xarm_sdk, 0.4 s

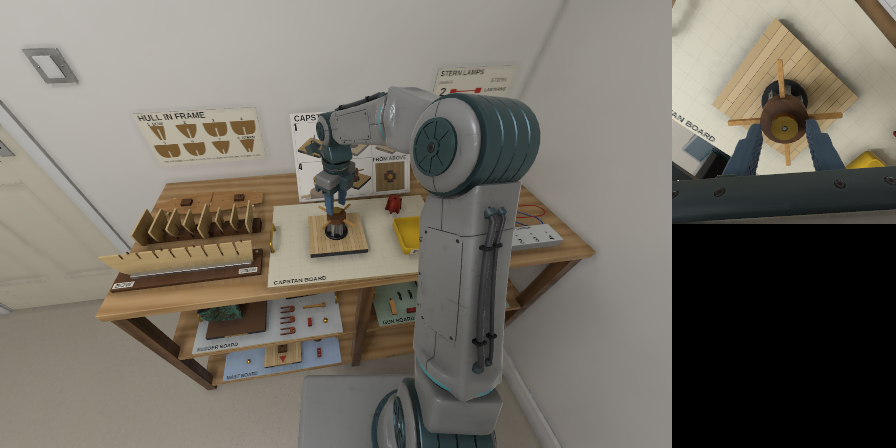R 554 145 139, -1 0 -100, 79 -62 0, 44. Camera 5 150 614, 71 -1 -71, -1 -100 0
arm.set_servo_cartesian([554.3, 145.3, 138.9, -179.7, 0.4, 51.9])
arm.set_gripper_position(339)

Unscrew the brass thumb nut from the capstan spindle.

arm.set_servo_cartesian([554.3, 145.3, 124.5, -179.8, 0.3, 51.9])
